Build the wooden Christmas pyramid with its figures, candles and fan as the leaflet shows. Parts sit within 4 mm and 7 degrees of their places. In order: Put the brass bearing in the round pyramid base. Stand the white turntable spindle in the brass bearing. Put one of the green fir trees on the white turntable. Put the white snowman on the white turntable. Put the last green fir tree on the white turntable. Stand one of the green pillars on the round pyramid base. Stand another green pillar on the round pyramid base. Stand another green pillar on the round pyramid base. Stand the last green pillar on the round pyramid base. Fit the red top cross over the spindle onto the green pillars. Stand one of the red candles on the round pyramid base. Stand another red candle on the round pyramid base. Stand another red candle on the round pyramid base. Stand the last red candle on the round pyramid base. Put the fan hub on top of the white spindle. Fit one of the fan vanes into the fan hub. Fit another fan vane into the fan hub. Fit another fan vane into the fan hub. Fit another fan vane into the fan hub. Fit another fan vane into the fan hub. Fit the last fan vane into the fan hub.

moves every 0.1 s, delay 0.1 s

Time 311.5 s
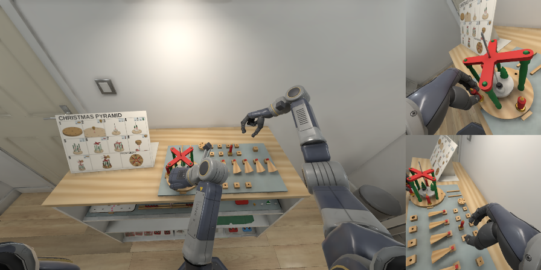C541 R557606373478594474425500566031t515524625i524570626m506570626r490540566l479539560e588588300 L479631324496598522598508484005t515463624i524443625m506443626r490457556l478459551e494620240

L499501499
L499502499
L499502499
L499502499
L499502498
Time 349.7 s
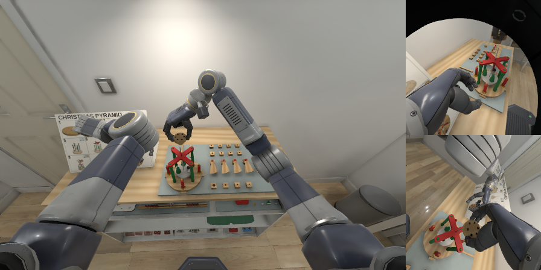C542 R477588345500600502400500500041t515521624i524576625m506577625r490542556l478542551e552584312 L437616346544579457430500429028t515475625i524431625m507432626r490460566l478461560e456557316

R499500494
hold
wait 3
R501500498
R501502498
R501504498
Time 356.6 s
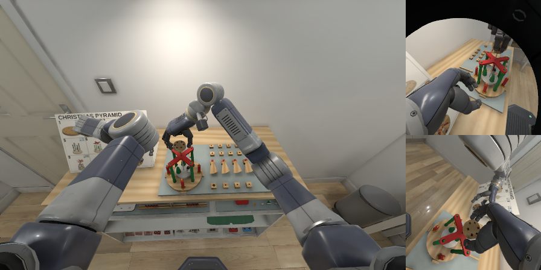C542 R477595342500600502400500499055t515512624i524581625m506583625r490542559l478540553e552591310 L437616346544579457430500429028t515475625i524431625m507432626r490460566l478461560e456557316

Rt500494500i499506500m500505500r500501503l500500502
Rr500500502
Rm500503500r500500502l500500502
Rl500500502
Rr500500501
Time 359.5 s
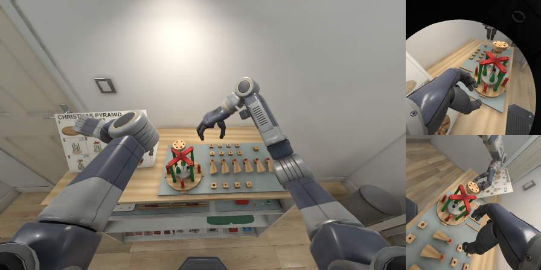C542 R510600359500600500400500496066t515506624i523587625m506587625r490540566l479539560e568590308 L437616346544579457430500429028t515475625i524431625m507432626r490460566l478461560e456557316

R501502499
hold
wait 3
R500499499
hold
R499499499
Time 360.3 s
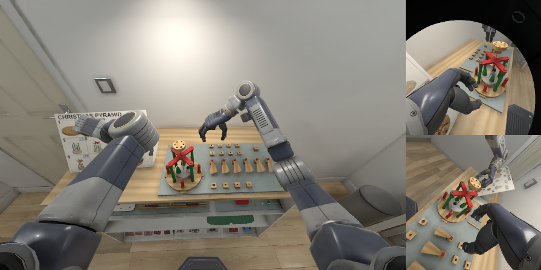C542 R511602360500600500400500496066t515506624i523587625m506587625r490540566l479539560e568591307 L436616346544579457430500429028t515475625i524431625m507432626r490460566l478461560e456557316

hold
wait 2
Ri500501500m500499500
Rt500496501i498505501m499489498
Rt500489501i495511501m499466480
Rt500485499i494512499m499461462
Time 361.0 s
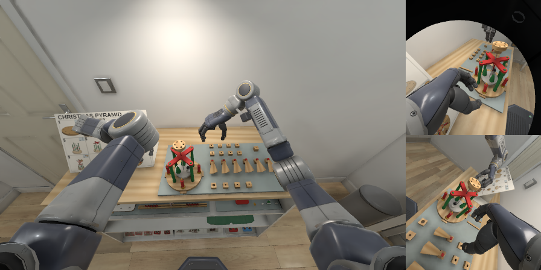C542 R511602360500600500400500496067t515503625i522591626m506580624r490540566l479539560e568591307 L436616346544579457430500429028t515475625i524431625m507432626r490460566l478461560e456557316

Rt500487498i494512497m500471458
Rt500492498i498507498m501489473
Ri498504499
Ri499501500m501499494
hold
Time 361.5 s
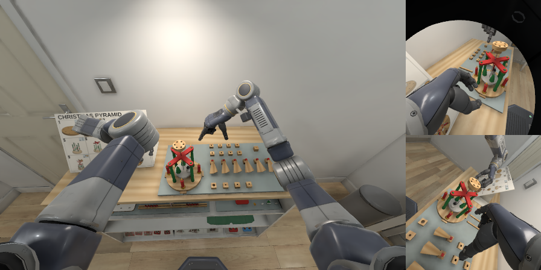C542 R511602360500600500400500496072t515488623i516606624m506544578r490540566l479539560e568591307 L436616346544579457430500429028t515475625i524431625m507432626r490460566l478461560e456557316

R501503499t500504501i499496501m500500497
R502510499i500496501
R502519499t500512501i500489501
R502527500t500513501i500490500
R502532501t500512500
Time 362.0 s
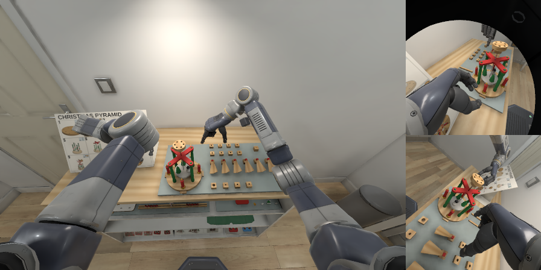C542 R511609360500600500400500496057t515497625i515595626m506543575r490540566l479539560e568594306 L437616346544579457430500429028t515475625i524431625m507432626r490460566l478461560e456557316

R502534501t500511500i500492499
R502533500t500511500i500490500
R501530499t500512500i500489500
R501526499t500510500i500488500
R502523499t500509500i500489500
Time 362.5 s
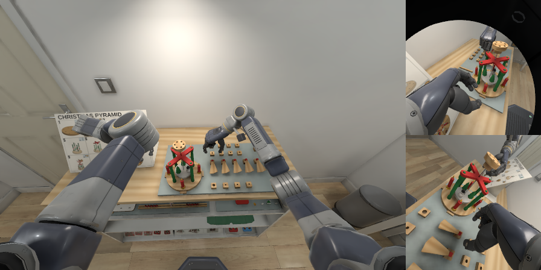C542 R512627361500600500400500496032t515515625i515579626m506543575r490540566l479539560e568602301 L436616346544579457430500429028t515475625i524431625m507432626r490460566l478461560e456557316

R501521499t500508500i500493500
R501521499t500507500i500494500
R501518498t500504500i500495500e500502497
R501513498t500504500
R501508498500500500500t500506498i500493498m500500499r500500499
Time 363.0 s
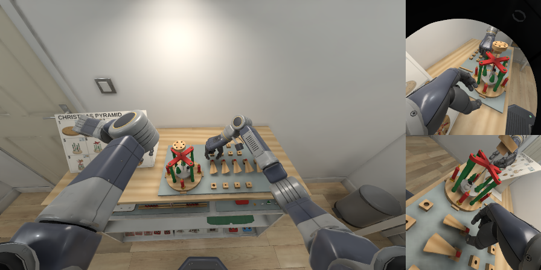C542 R513639361500600500400500496015t515525625i515568626m506543575r490540566l479539560e568607297 L437616346544579457430500429028t515475625i524431625m507432626r490460566l478461560e456557316

Rt500502500i500499500r501500500
R500500499r501500500
Rr500500501
Rm500500501r499500500
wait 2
Rt500501500i500499500
R500500498
R499502498t500502500i500498500
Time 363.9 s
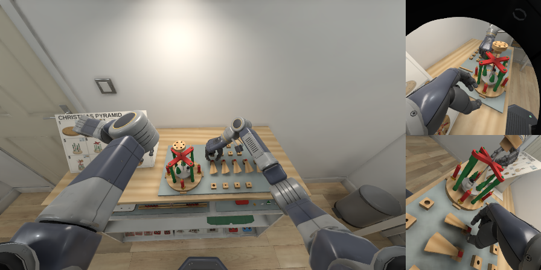C542 R513640361500600500400500496012t515527625i515566626m506543575r490540566l479539560e568608297 L436617346544579457430500429028t515475625i524431625m507432626r490460566l478461560e456557316

R499503498
R500503498t500504499i500496499m500500499
R500504498t500501500i500499500m500501500
R500503498t500501500i500499500
R500502498
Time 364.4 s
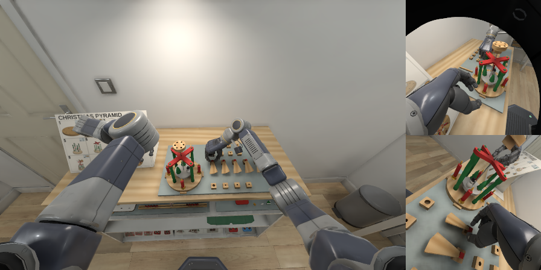C542 R512642360500600500400500496008t515530624i516563625m506543574r490540566l479539560e568609296 L437617346544579457430500429028t515475625i524431625m507432626r490460566l478461560e456557316

R500501498
hold
Rm500499500
Rt500502500i500498500
Rt500501500i500499500
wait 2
Rt500503499i500496499
R501499500t501508498i501492498m500500498r500501498l500500498
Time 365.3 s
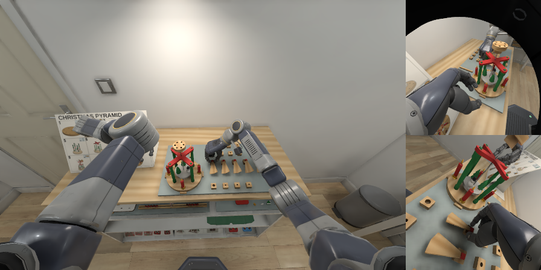C542 R512643360500600500400500496005t515532624i516562625m506543574r490540566l479539560e568609296 L436617346544579457430500429028t515475625i524431625m507432626r490460566l478461560e456557316

Rt500501500i500499500m500501500r501500500l500501500
Rt500505499i500496499m500500499r500500499l500500499
Rt500510497i501490497m500500497r500500497l500500498
Rt501516494i502485494
Rt501514495m500500497r500500497l501501497
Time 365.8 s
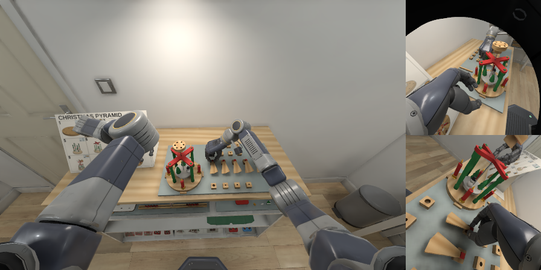C542 R512643360500600500400500496000t515537623i516557625m507543572r490540563l479539558e568609296 L436617346544579457430500429028t515475625i524431625m507432626r490460566l478461560e456557316

Rm500500497r500500497
Rm500500497l501501498
Rt502514495m500500497r500500497l500500498
Rm500500497l500500498
Rm500500497r500501497l500500498
hold
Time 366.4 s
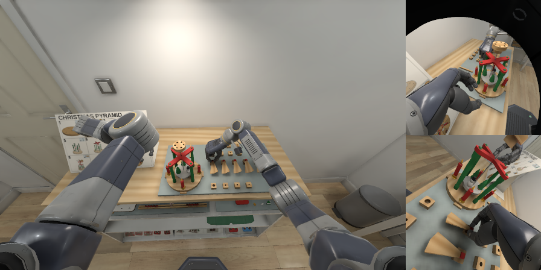C542 R512643360500600500400500496000t515537623i516557624m507544567r490540559l479540553e568609296 L437617346544579457430500429028t515475625i524431625m507432626r490460566l478461560e456557316

Rm500500497l500501498
hold
R500498498m500501498r500501499
R500496498
R501494499500501500500
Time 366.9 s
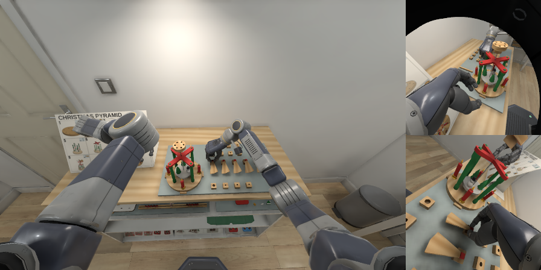C542 R512643360500600500400500496000t515537623i516557624m507544563r490542557l478541551e568609296 L437617346544579457430500429028t515475625i524431625m507432626r490460566l478461560e456557316

R501493499r499501499l500501500
R500493498
R500492499
R500488499
R500485499
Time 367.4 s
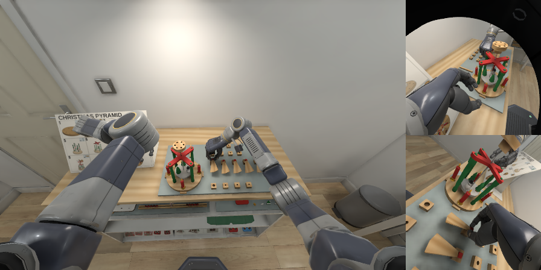C542 R512639360500600500400500497000t515537623i516557624m507545563r489543556l478542551e568608297 L437617346544579457430500429028t515475625i524431625m507432626r490460566l478461560e456557316

R501484499
R500485498
R500488498
R500491499
R500494499
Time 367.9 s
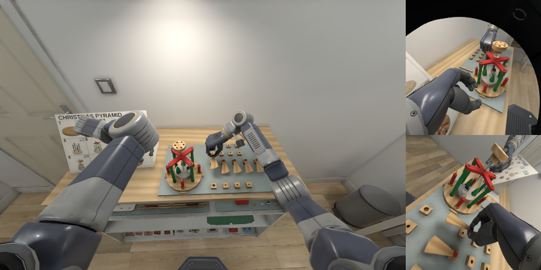C542 R512631360500600500400500497000t515537623i516557624m507545563r489543556l478542551e568606299 L437617346544579457430500429028t515475625i524431625m507432626r490460566l478461560e456557316

hold
hold
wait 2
R500492499
R500483499
R499473499
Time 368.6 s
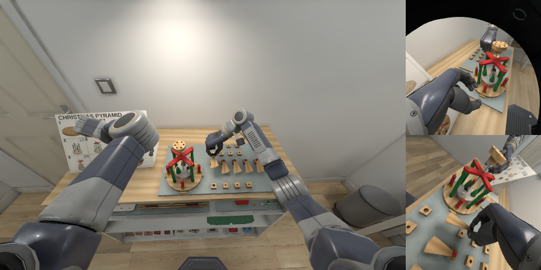C542 R512629360500600500400500497000t515537623i516557624m507545563r489543556l478542551e568605299 L437617346544579457430500429028t515475625i524431625m507432626r490460566l478461560e456557316

R498467498
R498464498
R498463498e500480512
R498463498
R499463498
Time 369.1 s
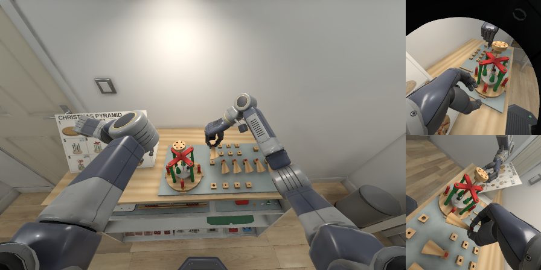C542 R511612360500600500400500497000t515537623i516557624m507545563r489543556l478542551e568597305 L436617346544579457430500429028t515475625i524431625m507432626r490460566l478461560e456557316

R497464497
R494466496
R489471493500503500500
R483476489500507500500
R477480486500510500500
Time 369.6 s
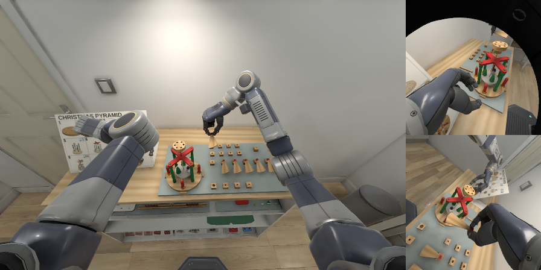C542 R507591358500600500400500501000t515537623i516557624m507545563r489543556l478542551e565586310 L436616346544579457430500429028t515475625i524431625m507432626r490460566l478461560e456557316

R474483485499512500500
R471485484499513500500e490495503
R470486483500513500500
R471489482500513500500
R473493482499513500500
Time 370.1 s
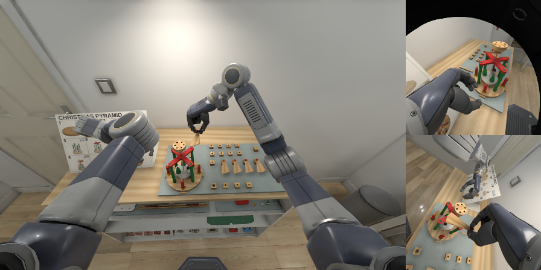C542 R493584350500600499402500522000t515537623i516557624m507545563r489543556l478542551e560585311 L437617346544579457430500429028t515475625i524431625m507432626r490460566l478461560e456557316

R477498486500510500500
R483502489500506500500
R486504490500505500500
R487506490500505501500
R487508490500505501500
